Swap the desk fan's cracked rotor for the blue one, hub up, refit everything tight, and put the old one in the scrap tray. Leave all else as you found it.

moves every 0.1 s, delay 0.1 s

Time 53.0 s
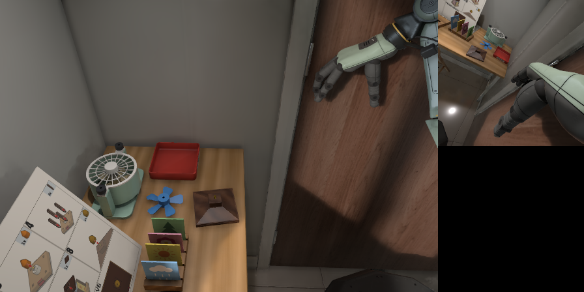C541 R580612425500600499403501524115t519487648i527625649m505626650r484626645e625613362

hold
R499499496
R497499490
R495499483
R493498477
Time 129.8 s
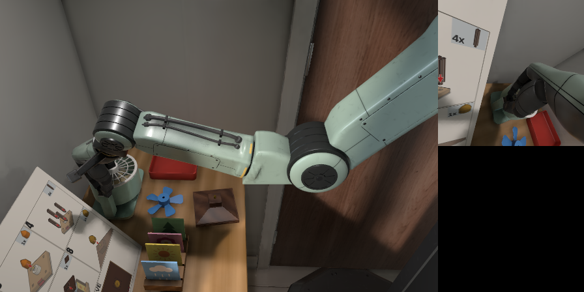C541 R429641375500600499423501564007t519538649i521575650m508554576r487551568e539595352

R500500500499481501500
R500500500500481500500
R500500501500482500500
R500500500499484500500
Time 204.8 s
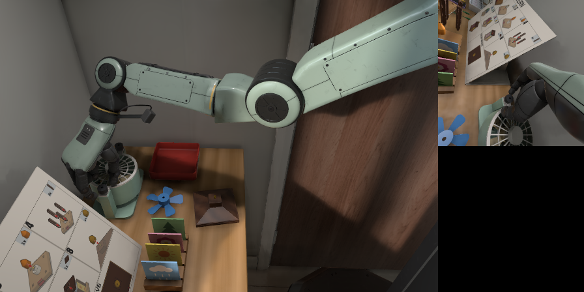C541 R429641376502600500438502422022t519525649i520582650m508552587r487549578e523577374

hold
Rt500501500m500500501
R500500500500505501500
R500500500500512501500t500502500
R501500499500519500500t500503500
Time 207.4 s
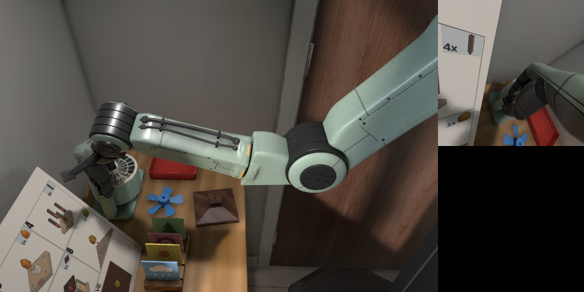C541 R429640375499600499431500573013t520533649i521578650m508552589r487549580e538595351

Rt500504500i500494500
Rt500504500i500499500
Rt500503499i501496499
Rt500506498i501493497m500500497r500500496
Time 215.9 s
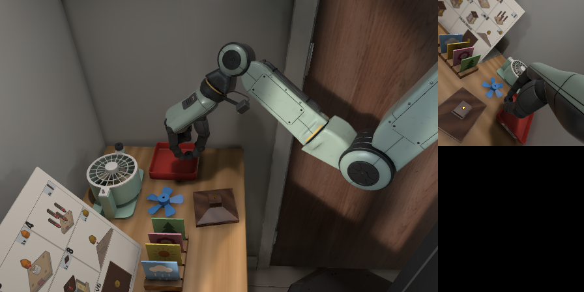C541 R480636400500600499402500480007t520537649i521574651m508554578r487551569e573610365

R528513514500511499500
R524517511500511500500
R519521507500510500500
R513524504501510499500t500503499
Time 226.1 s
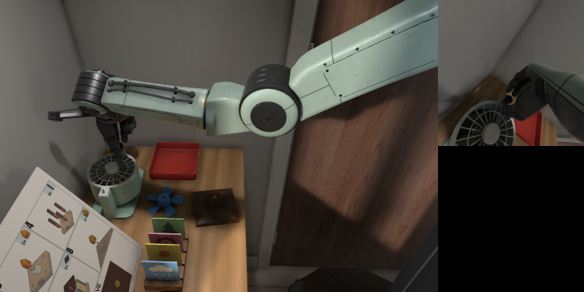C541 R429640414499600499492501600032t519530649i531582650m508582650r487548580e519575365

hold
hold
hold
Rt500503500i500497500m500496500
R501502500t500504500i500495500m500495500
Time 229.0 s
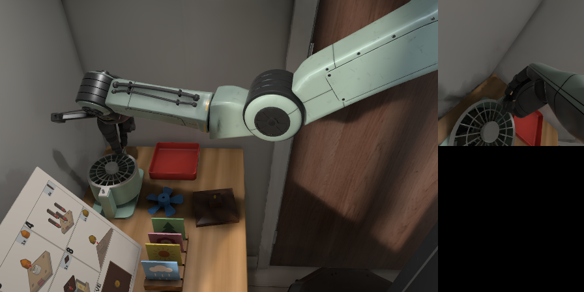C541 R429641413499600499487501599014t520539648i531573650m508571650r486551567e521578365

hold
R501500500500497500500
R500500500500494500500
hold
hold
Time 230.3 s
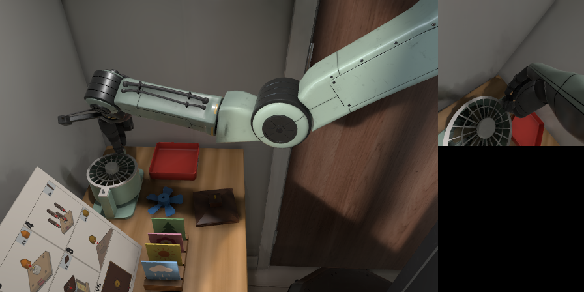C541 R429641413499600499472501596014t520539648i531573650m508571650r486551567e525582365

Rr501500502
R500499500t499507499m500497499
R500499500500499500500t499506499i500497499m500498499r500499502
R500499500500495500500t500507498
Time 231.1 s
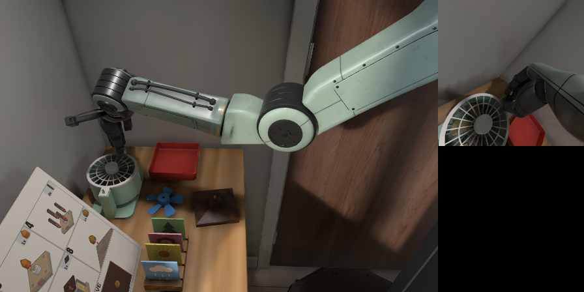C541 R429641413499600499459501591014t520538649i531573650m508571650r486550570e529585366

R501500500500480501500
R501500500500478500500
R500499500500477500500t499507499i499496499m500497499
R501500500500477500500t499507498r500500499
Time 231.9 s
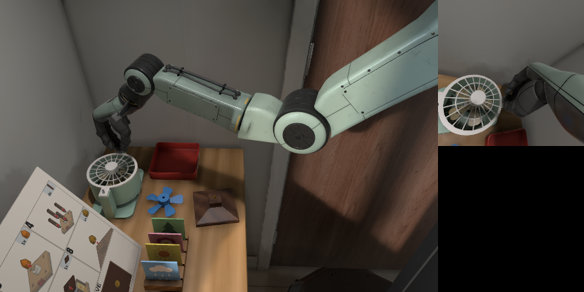C541 R430641414501600499411501545014t520539649i531573650m508571650r486551569e537591372

R501500500500477500500
R501500500499478500500
R501500500499479500500
R501500500500481500500
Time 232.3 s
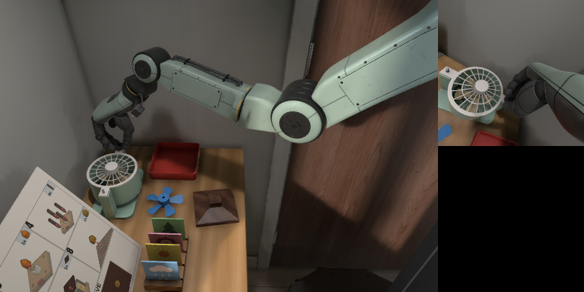C541 R430641414501600500401501511014t520539649i531573650m508571650r486551568e537588377

R501500500500484500500
R500500500500486500500
R500500500499489500500
R501500500499494500500
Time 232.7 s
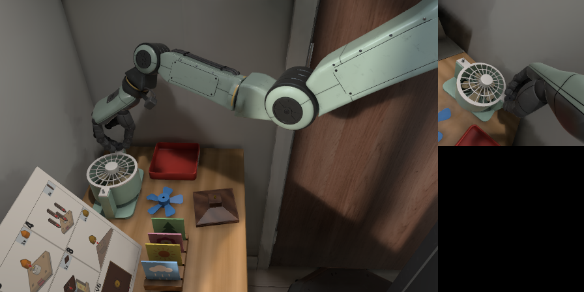C541 R430641415501600501401501485014t520539649i531573650m508571650r486551568e534584382

hold
hold
Rt499505498i499496499m500498499
Rt500502500i500499500m500499500
Rt500499500i500501500m500501500
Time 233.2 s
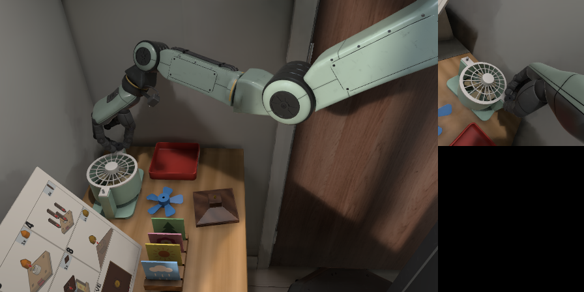C541 R430641415500600500402500480015t520538649i531574650m508571650r486551568e533582383

hold
Rt500499500i500501500
R500500500t500499500m500501500
Rt500497500i500503500m500503500
Rt500496500i500505500m500505500
Ri500505500
Ri500504500m500502500
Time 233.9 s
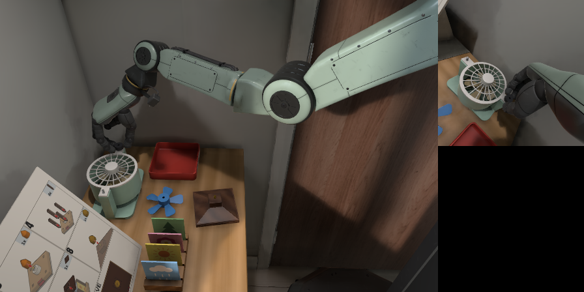C541 R430641415501600500402501480022t520535649i531577650m508575650r486551568e533582383

hold
hold
R500499500500507500500i500499500
R500499500500515500500
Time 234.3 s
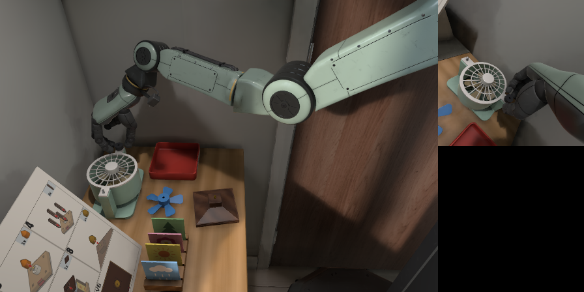C541 R430641415501600500402500480026t520534649i531581650m508577650r486551568e533582383

R500500499500520500500i500498500m500501500r500498505
R500499499501524500500r500499506
R500499499501527500500r500499506
R500500499500529500500m500501500r500499506
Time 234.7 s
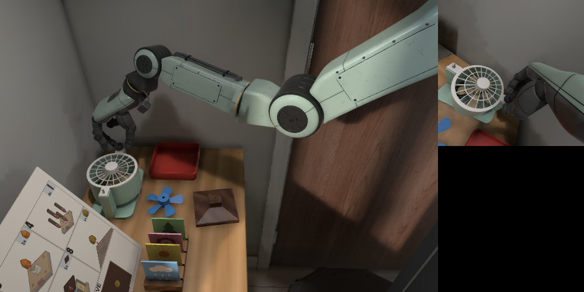C541 R430640414501600499400501509026t520534649i531579650m508578650r486550572e537588378

R500500500500529500500r500499505
R500500500501529500500t499500500r500499504
R499500500501529500500
R499500499501530500500
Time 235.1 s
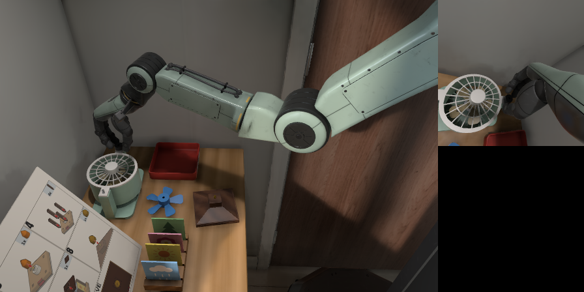C541 R430640414500600499414501552026t520534649i531579650m508579650r486549578e537591371

R499500499501531500500
R499501499501531500500
R499500499501531500500
R500500499500529499500
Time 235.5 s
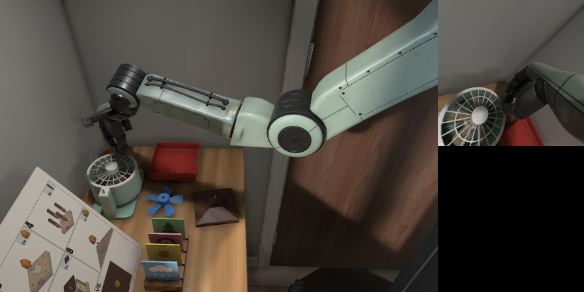C541 R429641413498600499447500585026t519534649i531579650m508579650r486548579e532588367

R500500500500526499500t501500500
R499500500500522499500
R500500500499516499500
R500500500499508499500
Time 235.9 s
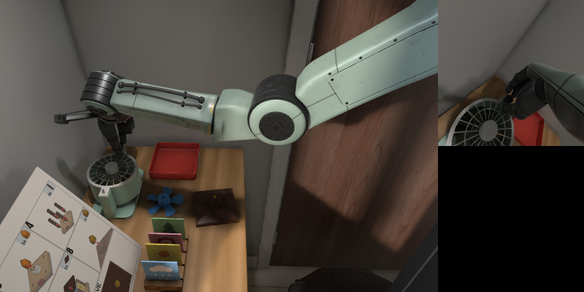C541 R429641413498600499485500599026t519534649i531579650m508579650r486548579e522578365

R500500500
hold
hold
R501500500t500502500i500498500m500498500
R502500500t500505500i500495500m500495500
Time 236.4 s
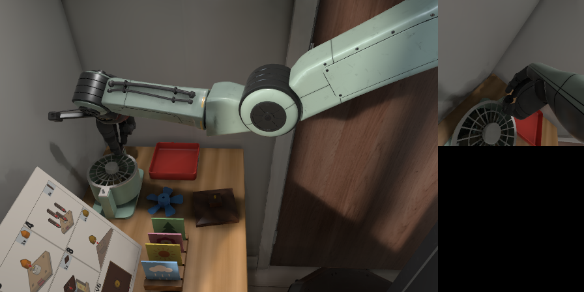C541 R429641413499600499492501600026t520534649i531579650m508579650r486548579e519575365

Rm500495500
Rt500505500i500495500m500495500
Rt500505500i500495500m500495500
Rt500499500i499500500m500495500
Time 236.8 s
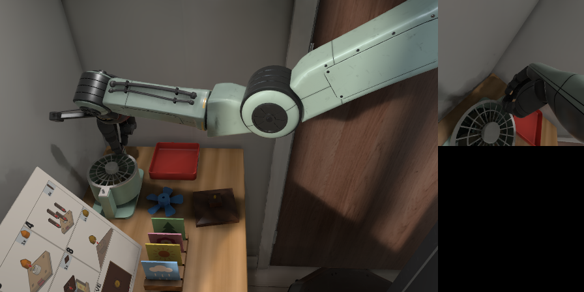C541 R429641413499600499492501600017t520537649i531574650m508573650r486548579e520576365

Rt500502499i499498499m500499499
Rt500506498i499496499m500498499r500500499
Ri500496499m500499499r500500497
R500500499500496500500r500500496
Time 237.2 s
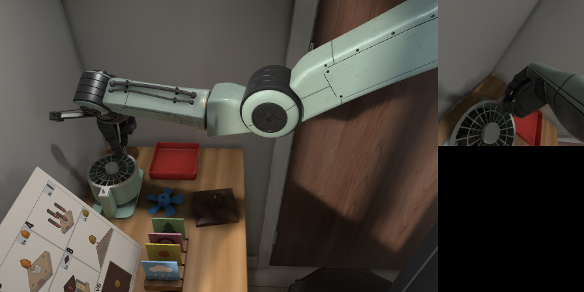C541 R429641414499600499492501600015t519538649i531573650m508571650r486548579e520576365

R500500499500491500500
R501500500500487500500r500501497
R501500500500484501500
R500500500500482501500
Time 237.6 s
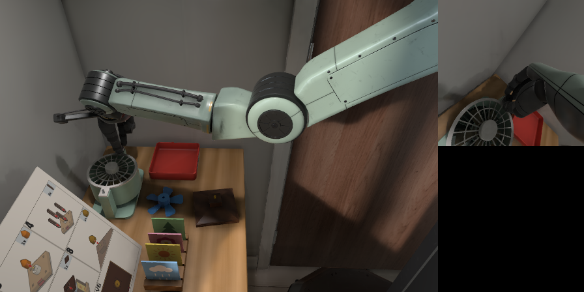C541 R429641413499600499479501598015t519539649i531573650m508572650r486549575e524580365

R500500500500480500500t501506499m499497499r500501498
R501500500500479500500i499495499r500501498
R501500500500477501500t501507499r500501497
R501501500500476501500t500506498
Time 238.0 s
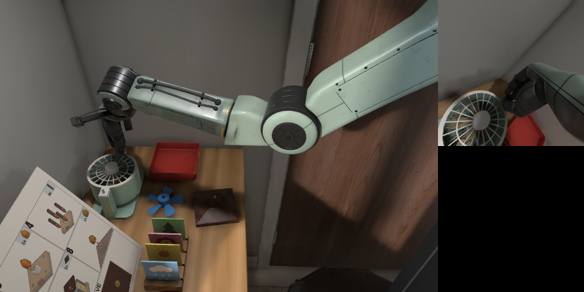C541 R430641413500600499451501587014t520539649i531574650m508571650r486550572e531587366

R501501500500476500500r500500498
R501500500499475500500i499494498
R500500500499474500500
R500500500500475500500
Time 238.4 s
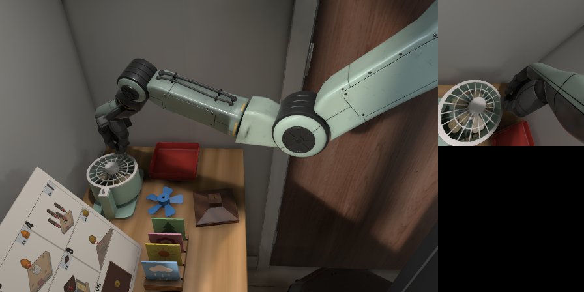C541 R430641414500600499422501563014t520540648i531574651m508571650r486551570e537591370

R501500500500475500500
R501500500499476500500
R501500500499477500500
R501500500499478500500
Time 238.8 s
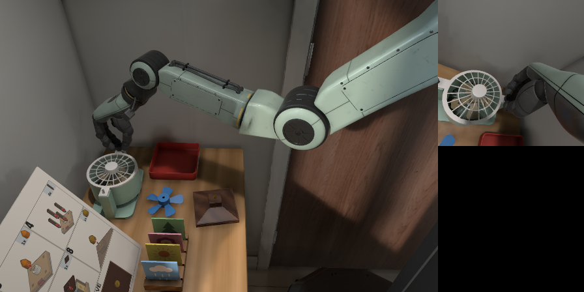C541 R430641414500600499404501529014t520539648i531574650m508571650r486551569e538590375

R501500500499479500500
R501500500500481500500
R501500500500484500500
R501500500499486500500
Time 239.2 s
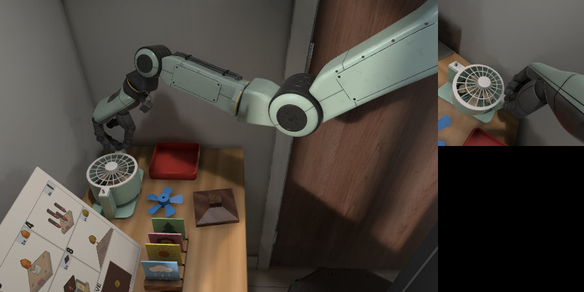C541 R430641415500600500400500497014t520539648i531574650m508571650r486551569e536586380

R501500500499489500500
R501500500500494500500
Rt499506499i499495499
hold
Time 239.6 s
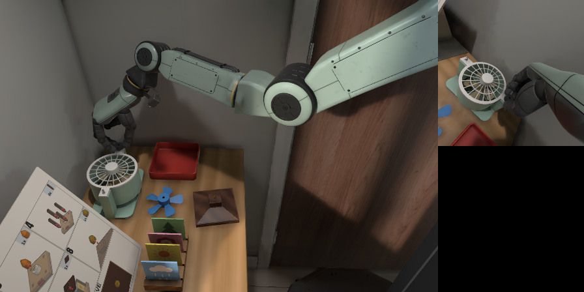C541 R430641415500600500402500481014t520539648i531574650m508571650r486551569e534583383

hold
Rt500503499i500497499m500499499
Rt501500500i500500499m500499500
Rt500499500i500501500m500501500
Rt500499500
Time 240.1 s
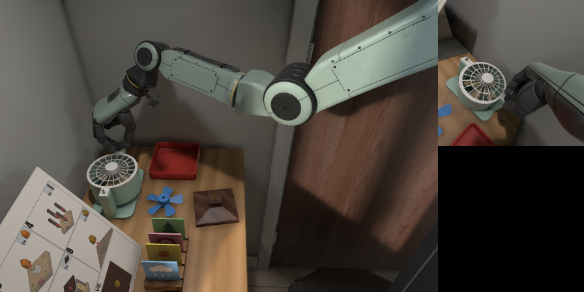C541 R431641415500600500402500481015t520539649i531575650m508572650r486551569e534583383

Rt500498500i500501500m500501500
Rm500501500
Rt500495500i500505500m500505500r500500501
Rt500496500i499505500m500507500r500499505
Rr500499506
Ri499502499m500502499r500499506
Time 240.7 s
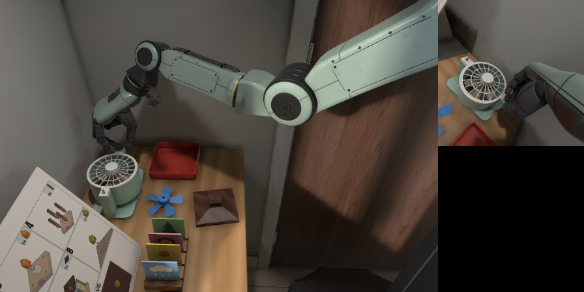C541 R431641415500600500402500481026t520534649i531579650m508579650r486550573e534583383

Rr500499505
Rm501499500
Ri500499500r500499502
hold
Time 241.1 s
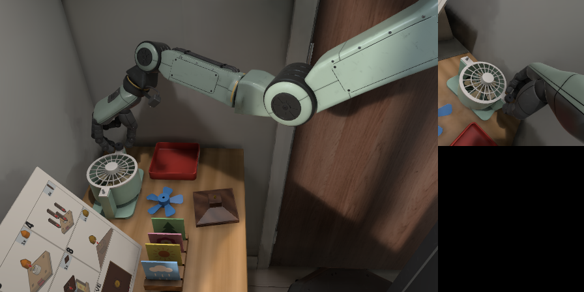C541 R431641415500600500402500481027t520533649i530581649m508579650r486549579e534583383

Ri501498501r500500501
R500500500500504500500
R500500499500511500500i500499500
R500500499500517500500
R500500499500522500500
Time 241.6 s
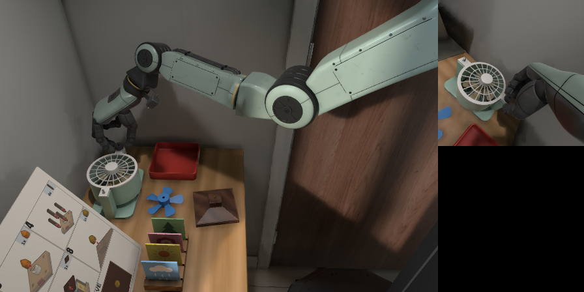C541 R431641415500600500401500489026t520533649i531579650m509579650r486548580e535585381

R500499500500526500500
R500500499500528500500
R499500499500528501500
R499500499500529500500
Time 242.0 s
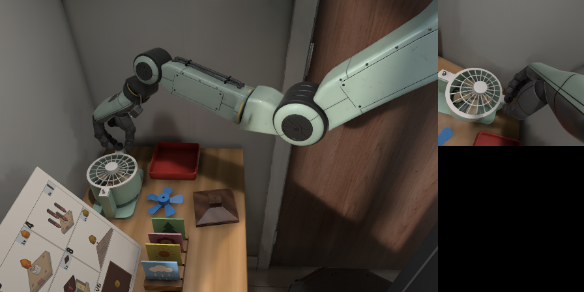C541 R431641414500600499404500526026t520533649i530578650m509579650r486548580e538590375

R500500499501529500500
R500500499501530500500
R500501499500530500500
R499500499500530500500
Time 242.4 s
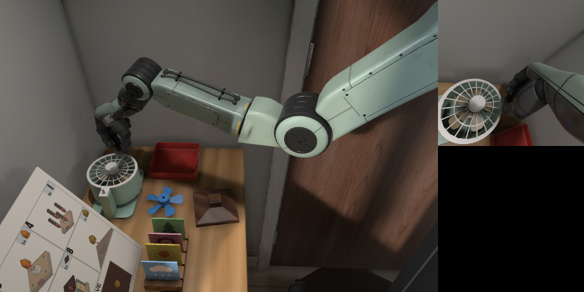C541 R430641414498600499425499566026t520533649i530578650m509579650r486548580e537591369

R499500499501531499500
R499500500501530499500
R499499500500528500500
R499500500500524499500
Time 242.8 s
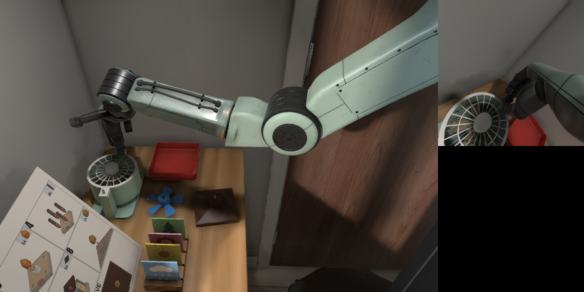C541 R429641413497600499462500593026t520533649i530578650m509579650r486548580e529585365

R499500500499519498500
R500500500499512499500
R500500500500505499500
hold
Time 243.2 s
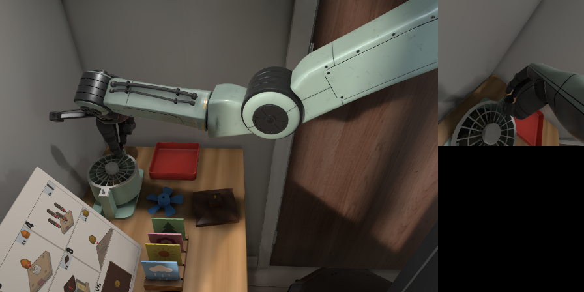C541 R429641413498600499491501600026t520533649i530578650m509579650r486548580e520576365

hold
Rm500499500
R501500499t500504500i500497500m500496500
R502500499t500505500i500496500m500494500
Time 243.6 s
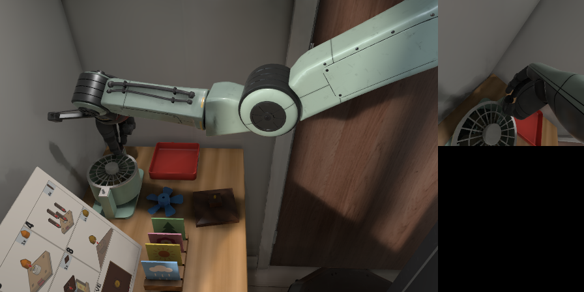C541 R429641413499600499492501600026t520533649i530578650m509578650r486548580e519575365

Rt500505500i500496500m500494500
Rt500504500i500495500m500494500
Rt500504500i501500500m500499500
Rt500503499i500499500m499498499
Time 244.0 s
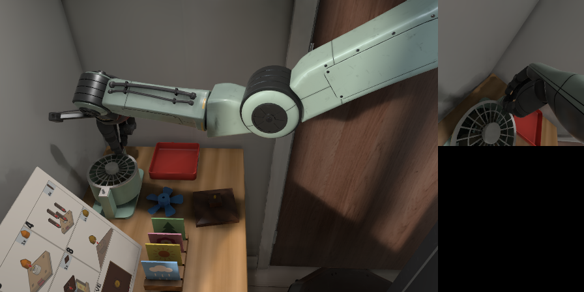C541 R429641413499600499492501600016t520538649i531574650m509572651r486548580e520576365

Rt500506498i499498499m499497498r500500497
Ri499497499
Rt500506498i499496499m500495498r500500496
R501500500500495500500r500500497
R501500500500490500500r500500497
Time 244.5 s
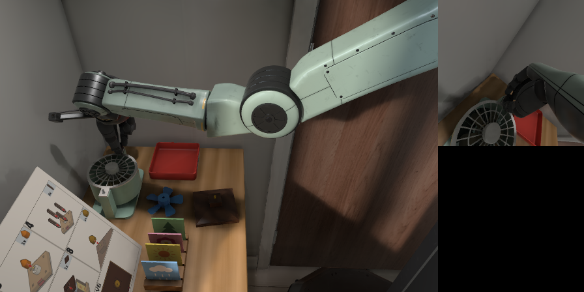C541 R429641413499600499491501600015t519539648i530574650m508572650r486548576e520576365

R500499500500487501500t501506499r500501497
R500499500500485501500t500506499i500496499r500501497
R501500500500482500500
R500500500500480500500m500497499r500501497
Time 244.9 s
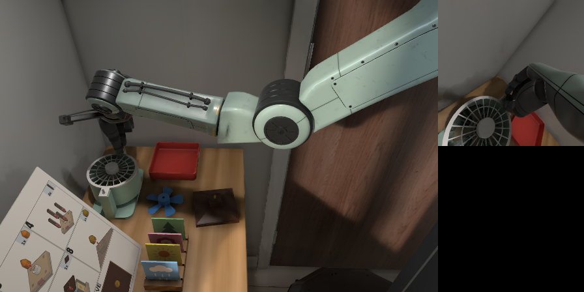C541 R429641413499600499470501595014t520539649i531574650m508571650r486549572e526582365

R500500500500479500500
R500500500500477501500
R501500500499476501500
R501500500499476500500
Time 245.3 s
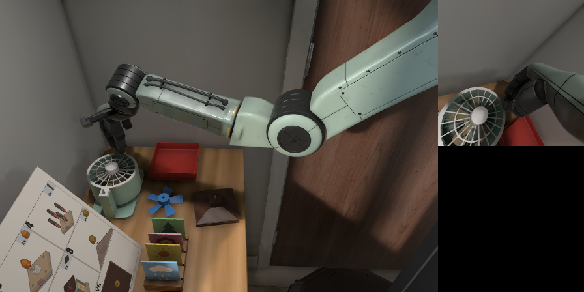C541 R430641413499600499439500579014t520539649i531574650m508572650r486550569e533588367

R500500500500475500500
R500500499500474500500
R501500500500475500500
R501500500500475500500
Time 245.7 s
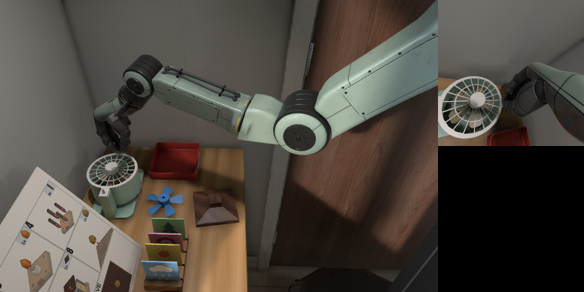C541 R430641414500600499414501550014t520540649i531574650m508572650r486550569e537591371

R500500500500476500500
R500500500499477500500
R501500500499478500500
R501500500500479500500
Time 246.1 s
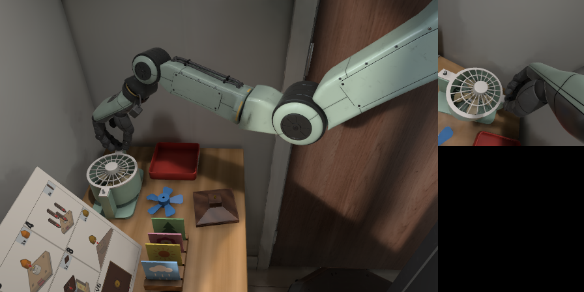C541 R431641414501600499401501516014t520540649i531574650m508572650r486550569e537589376

R501500500500481500500
R501500500500484500500
R500500499500486500500
R500500500499489500500
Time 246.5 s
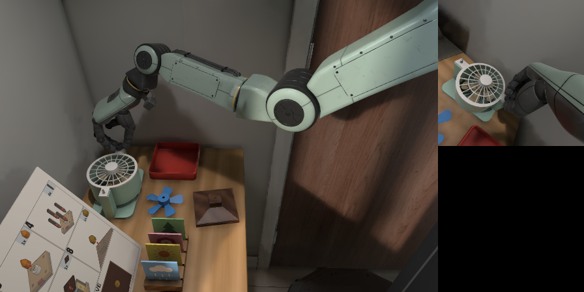C541 R431641414501600500401501488014t520540649i531574650m508572650r486550569e535585381

R501500500499494500500
hold
hold
Rt499504499i499497499m500497499
Rt500501500i500499500m500499500
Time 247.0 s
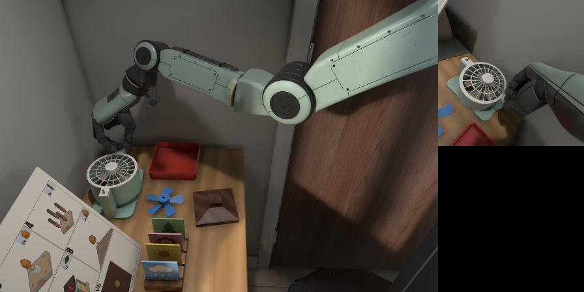C541 R431641415501600499402500480014t520539649i531574650m508572650r486550569e533583383

Rt500499500i500501500m500501500
hold
Rt500499500i500501500m500501500
Rt500499500i500501500m500501500
Rt500497500i500503500m500503500
Rt500495500i500504500m500507500r500499503
Ri500504500m500507499r500499506
Ri499504500m500503500r500499507
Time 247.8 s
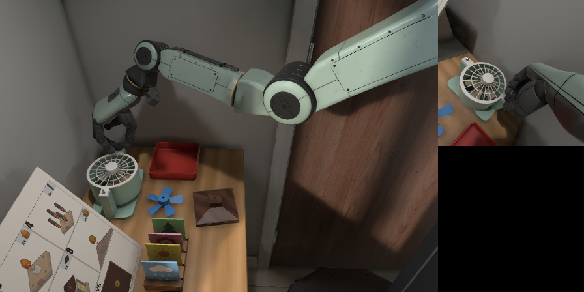C541 R431641415501600499402501480022t520536649i531578650m508577650r486550570e534583383

Ri499502500r500499506
Rm500498500r500499504
Rt499500500i500499500
hold
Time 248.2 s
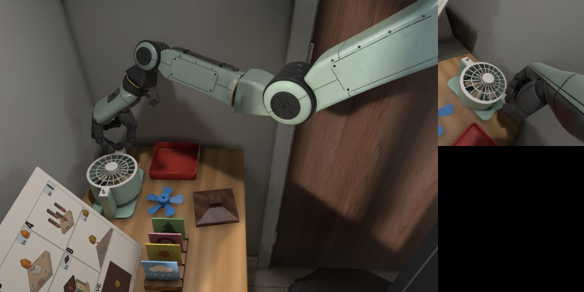C541 R431641414501600499402501480028t520533649i530581650m508580650r486548578e534583383

Rr500500501
R500500500500501500500
R500499500500507500500
R500499499500514500500i500499500
R500499499500520500500
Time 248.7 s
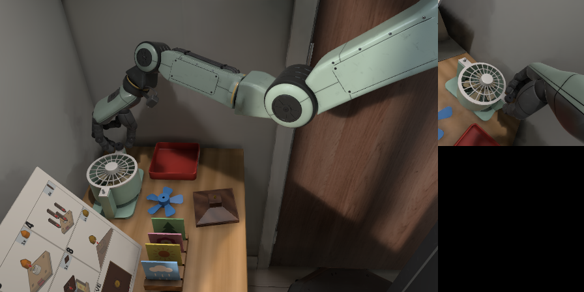C541 R431641415501600499401501488027t519533649i530580650m508579650r486548580e534584382

R500500499500524500500
R499500499501527500500
R499500500501529500500
R499500500501529500500
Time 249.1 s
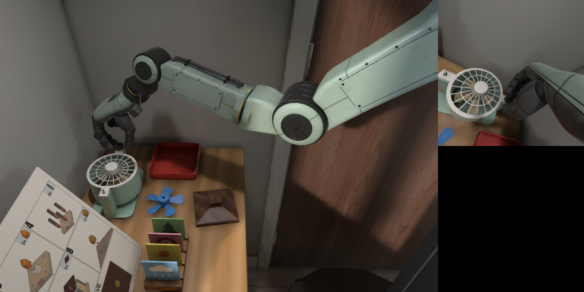C541 R430640414500600499403501526026t519533649i530579650m508579650r486548580e537589376

R499500499501529500500
R499500499501529500500
R499500499500530500500
R499500499500531500500
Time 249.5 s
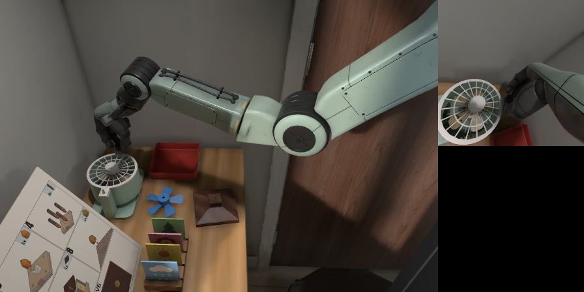C541 R430641413499600499425500566026t519533649i530579650m508579650r486548580e537591370

R499500499501531499500
R499500499501530499500
R499500500501529500500
R500500500501526499500
